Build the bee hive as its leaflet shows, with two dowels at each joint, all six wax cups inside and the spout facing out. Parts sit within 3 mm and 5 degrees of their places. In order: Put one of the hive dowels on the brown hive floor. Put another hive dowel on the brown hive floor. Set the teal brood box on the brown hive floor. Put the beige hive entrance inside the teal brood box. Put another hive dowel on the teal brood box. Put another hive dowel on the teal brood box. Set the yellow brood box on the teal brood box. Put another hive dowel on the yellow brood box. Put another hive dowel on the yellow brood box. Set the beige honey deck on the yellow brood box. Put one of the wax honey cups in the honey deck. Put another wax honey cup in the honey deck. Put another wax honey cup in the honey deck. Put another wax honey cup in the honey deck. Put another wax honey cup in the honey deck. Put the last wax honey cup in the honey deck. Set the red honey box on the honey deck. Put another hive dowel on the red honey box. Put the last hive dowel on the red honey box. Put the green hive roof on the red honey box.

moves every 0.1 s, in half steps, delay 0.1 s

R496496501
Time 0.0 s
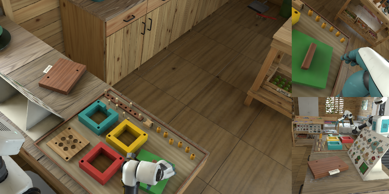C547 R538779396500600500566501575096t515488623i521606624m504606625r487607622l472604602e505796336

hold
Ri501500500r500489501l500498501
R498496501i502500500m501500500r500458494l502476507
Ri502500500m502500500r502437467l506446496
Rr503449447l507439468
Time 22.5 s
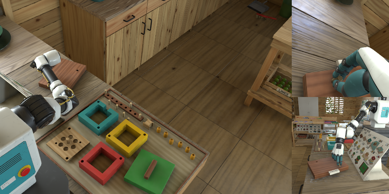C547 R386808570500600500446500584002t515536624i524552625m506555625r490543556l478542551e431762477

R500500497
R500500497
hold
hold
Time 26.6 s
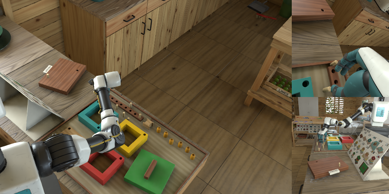C547 R481797528500600500485500599028t515525624i524568625m506569625r490540566l479539560e489760425

B490499481
hold
hold
hold
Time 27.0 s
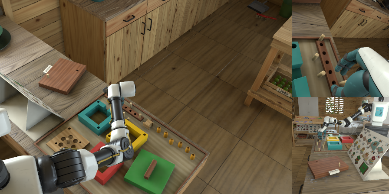C547 R496797518500600500492500600028t515525624i524568625m506569625r490540566l479539560e495760416

hold
hold
hold
hold
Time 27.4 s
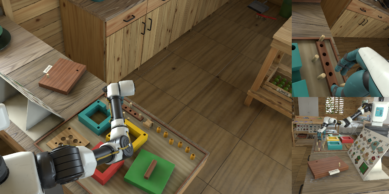C547 R496798519500600500492500600028t515525624i524568625m506569625r490540566l479539560e496760415

hold
hold
hold
R514494489500508500500
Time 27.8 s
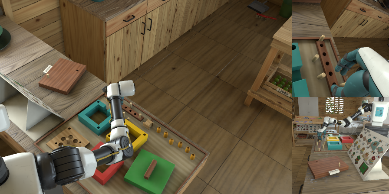C547 R495798519500600500492500600028t515525624i524568625m506569625r490540566l479539560e496760415

R531494482500518500500
R538494479500522500500
R537496481500522500500
R537496481500528500500
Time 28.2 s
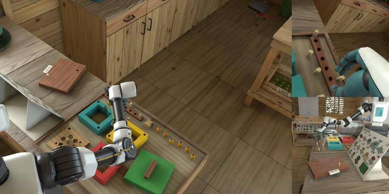C547 R501797516500600499502501600028t515525624i524568625m506569625r490540566l479539560e500759413

R537498481501536498500
R534498482501538498500
R531496482500538500500
R531494482500538500500
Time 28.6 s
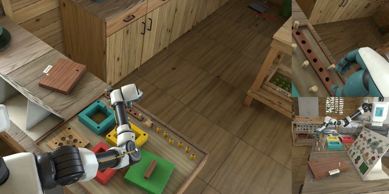C547 R508797513500600500525500597028t515525624i524568625m506569625r490540566l479539560e504759409

R533496483500540500500
R535496484498540499500
R535500484498538499500
R535506484500532500500
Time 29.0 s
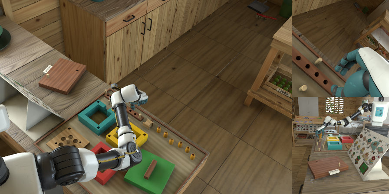C547 R516797510500600500552500586028t515525624i524568625m506569625r490540566l479539560e504759408

R535512484500524500500
R522506489501514498500
R508500493
hold
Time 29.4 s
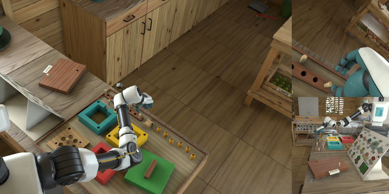C547 R522799507499600500566500575028t515525624i524568625m506569625r490540566l479539560e505759407

hold
hold
hold
R496514494
R496532491497500501500
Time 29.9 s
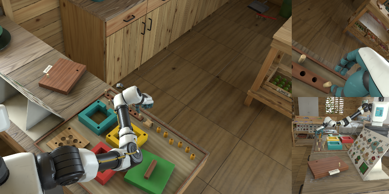C547 R523800507500600500566500575028t515525624i524568625m506569625r490540566l479539560e505759407

R494542490
R493536496
R495530497
R496518498
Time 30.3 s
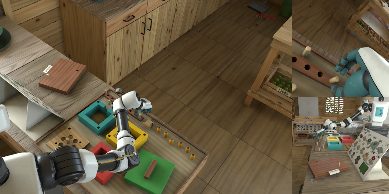C547 R522808506499600499566501575028t515525624i524568625m506569625r490540566l479539560e502762406

R496508498
hold
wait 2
Rt500505500i500496500m500496500
hold
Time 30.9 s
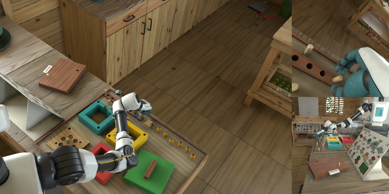C547 R521810506499600499566501575028t515525624i524568625m506569625r490540566l479539560e501763406

Rt500505500i500496500m500496500
Rt500504500i500496500m500496500
Rt500504500i500496500m500496500
Rt500504500i500496500m500496500
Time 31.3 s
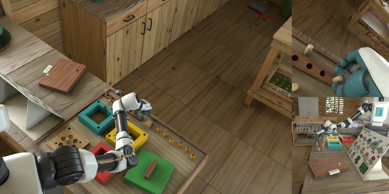C547 R521810506499600499566501575018t515531624i524564625m506564625r490540566l479539560e501763406

Rt500504500i500495500m500495500
Rt500504500i500495500m500496500
Rt500504500i500495500m500495500
Rt500504500i500495500m500495500
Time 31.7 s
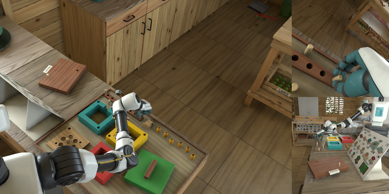C547 R521810506499600499566501575007t515536624i524558625m506558625r490540566l479539560e501763406

R499494497t500499500i500495500m500501500
R497488496t500503499i499498500m500499499
R497480496t500508497i499499499m500497498r500500499l500500499
R497470496t501511496i499498498m500495498r500500497l501500497
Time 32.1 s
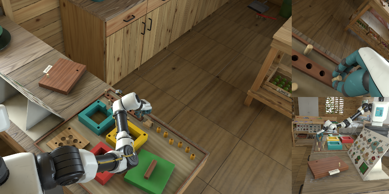C547 R521809506500600499566501575005t515536625i524554626m506557625r490540566l479539560e502763406

R501454498t501510497
R504438500t501508498i499496499r500500497
R522432505500504500500i499496499m499494498r500500497l500500498
R546436510500512500500l500500498
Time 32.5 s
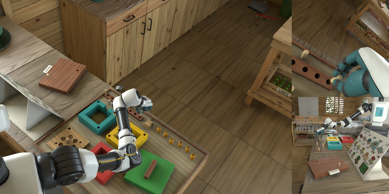C547 R522802506500600499566501575003t515538624i524555625m507557625r490540563l479539557e505760406

R562456511500514500500r500500497l500500498
R562476511501514498500m500495498r500500497l501501498
R544494507
R520496501500504500500r500501498l500501498
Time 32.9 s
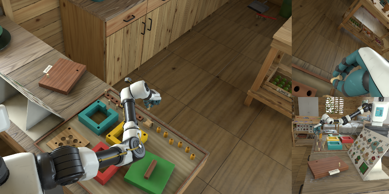C547 R534793509500600499573501569003t516538624i524554625m506556626r490540560l479540554e507754411

Rt500508498r500501498
hold
R497496496501500498500r500501499l500501499
hold
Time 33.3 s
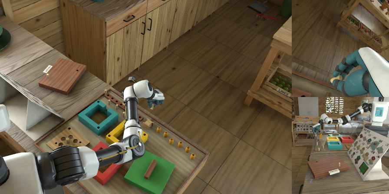C547 R536792509499600499574501567003t516538625i524554625m506556626r490541558l479541552e506753412

hold
Rt499508497r499501499 B506502505
B515506514
B525509522
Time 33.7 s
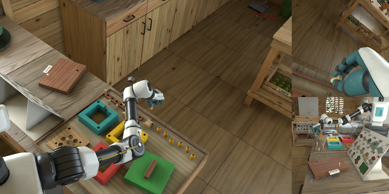C547 R535792510500600500573501568003t516538625i524554625m506557626r490542557l478542552e505753413

B533512529
B539515533
B540515534
B539515534
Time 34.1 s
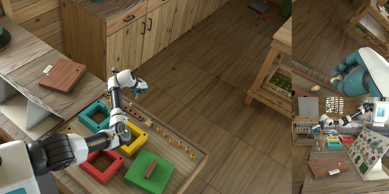C547 R511793530500600499568501574003t515538624i524554625m506557626r490542557l478542552e489754431

B533513529
B525509522
B515505513
R506496492502500501500 B507502506
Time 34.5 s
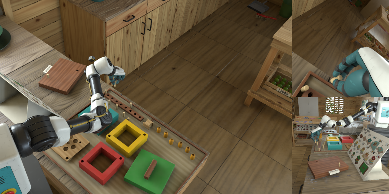C547 R482793550501600499561500579003t515538624i524554625m506557626r490542556l478542552e471753448

B507500507
R502496494 B516500514
B527500522
B535501528
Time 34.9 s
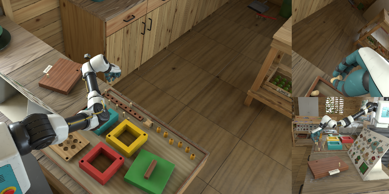C547 R477792554500600500559500581003t515538624i524554625m506557626r490542556l478542552e466753454

B540501531
B541501533
B539501532
B535501529
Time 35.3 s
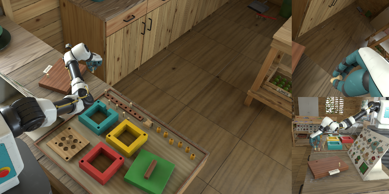C547 R447793577500600499551501586003t515538624i524554625m506557626r490542556l478542552e447753474

B528501523
B519500516
B509500507
hold
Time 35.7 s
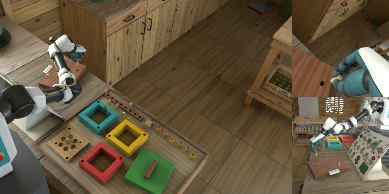C547 R425793590501600499545500590003t515538624i524554625m506557626r490542556l478542552e433753488

hold
hold
hold
hold
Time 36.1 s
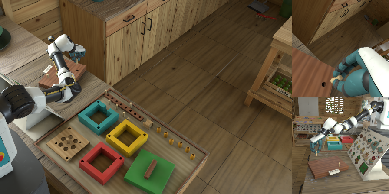C547 R425792590500600500544500590003t515538624i524554625m506557626r490542556l478542552e432753489

hold
hold
hold
hold
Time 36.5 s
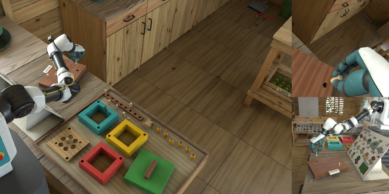C547 R424793590500600499544500590003t515538624i524554625m506557626r490542556l478542551e432753489

R505514493
R506534492
R506544492
R502538496
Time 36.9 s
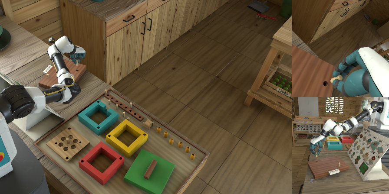C547 R425796589500600499544500590003t515538624i524554625m506557626r490542556l478542551e432754488

R500530497
R499520496
R499510496
hold
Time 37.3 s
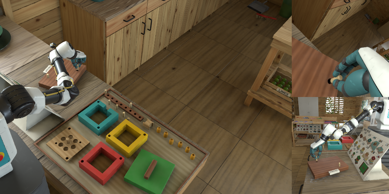C547 R426804589500600499544501590003t515538624i524554625m506557626r490542556l478542551e430757487

hold
Rt499507498i499497499m500494497
hold
hold
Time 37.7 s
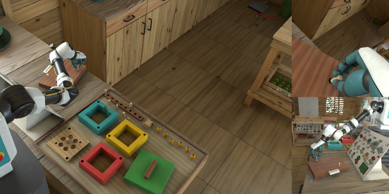C547 R426805589500600500544500590003t515537624i524554625m506556626r490542556l478542551e430757487

hold
R499494499
hold
hold
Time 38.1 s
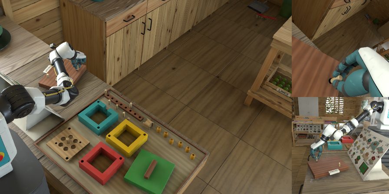C547 R426804589500600500544500590003t515537625i524554625m506556625r490542556l478542551e430757487

R499496496t499509497r500501499
Rl500500499
hold
Rt500509497m499494497
R497496497m499493497
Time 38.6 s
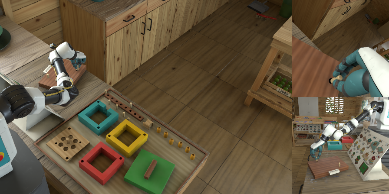C547 R426804589500600500544500590003t515537624i524554625m507556625r490543556l478542551e430757487

R497498497
R499502499t500509497
R499506499
R497510497
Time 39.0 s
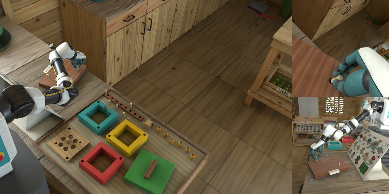C547 R425805589500600500544500590002t515538624i524554625m506556625r490543556l478542551e429757487

R499510496
R502508496
R502504496
hold
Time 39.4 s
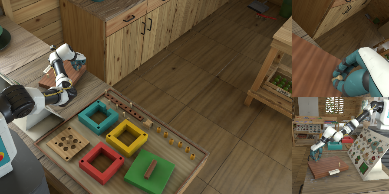C547 R425808589500600499544500590002t515538624i524554625m506556625r490543556l478542551e428758487

hold
hold
Rt500505498i500498499m500497498
Rt500499500i500499500m500499500
Rt500498500i500502500m500502500
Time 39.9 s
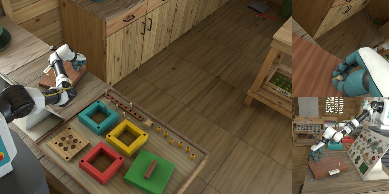C547 R425808589500600500544500590003t515537624i524554625m506556625r490543556l478542551e428758487

Rt500496500i500505500m500504500
Rt500490500i500512500m500511500r500499502l500499501
Rt500489500i500514500m500512500r500497503l501498505
Rt500493500i500509500m500507500r500499505l501499504
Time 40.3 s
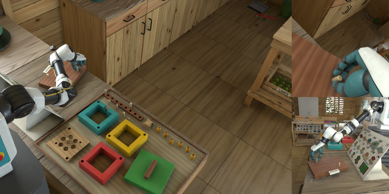C547 R425808589500600500544500590013t515532624i524559625m506561625r490543556l478541551e428758487

Rr500499503l501498504
Rr500501505l500499504
Rr500499505l500499504
R497492497r500499505l500501503
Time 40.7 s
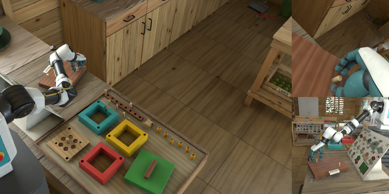C547 R425808589500600500544500590028t515525624i524568625m506568625r490541561l478539556e428758487

R497486497r500500502l501500502
R497472497r500500501
R499458499
R499450499
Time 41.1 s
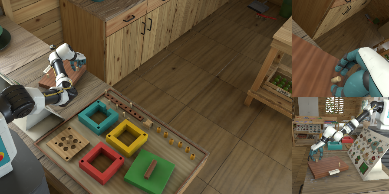C547 R425806589500600500544500590028t515525624i524568625m506568625r490540566l479539560e429758487

R499454499
R497466497
hold
hold
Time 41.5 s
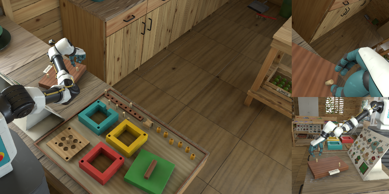C547 R425797590500600500544500590028t515525624i524568625m506568625r490540566l479539560e431755488

R500498497
hold
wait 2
B500501498
B501503491
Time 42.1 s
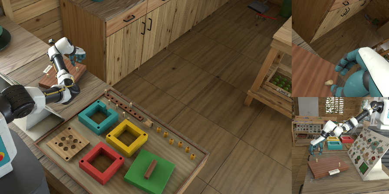C547 R425797590500600500544500590028t515525624i524568625m506568625r490540566l479539560e431755488

B503507480
B504511470
B505514460
B506517452
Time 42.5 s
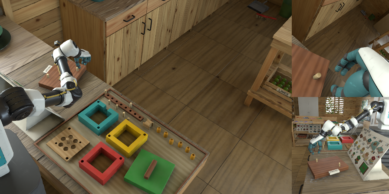C547 R435797584500600499551500586028t515525624i524568625m506568625r490540566l479539560e434755483

B507519444
R500496497 B509522436
B510524431
B510525427
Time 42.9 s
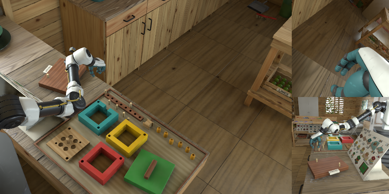C547 R459797566500600500565500576028t515525624i524568625m506568625r490540566l479539560e440755468

B511527422
B511527422
B511527420
B511526422
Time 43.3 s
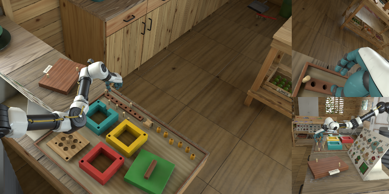C547 R486797536500600500581500558028t515525624i524568625m506568625r490540566l479539560e444755446

B511526424
B510525429
B509523433
B508521439
